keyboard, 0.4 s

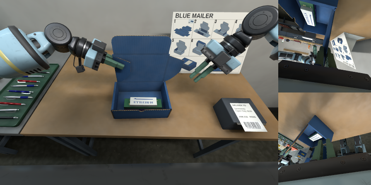R 210 306 311, -55 82 -15, 75 41 -52, 11. L -71 290 362, 87 50 0, 0 1 100, 7. Base. Head -1 52. Camera 1317, 0 79 61, 100 0 0

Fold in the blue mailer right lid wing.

R> d10 r8 w27 k20 e23 j10 x7 L> x2
